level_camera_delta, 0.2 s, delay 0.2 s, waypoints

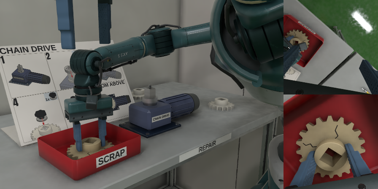R -133 304 691, 0 100 0, -88 0 -48, 51. L -94 30 515, 0 100 0, -36 0 -93, 110. Base. Camera 1183, 0 25 97, 100 1 0

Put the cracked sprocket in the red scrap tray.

R500500500500500500521 L500500500 B499500500
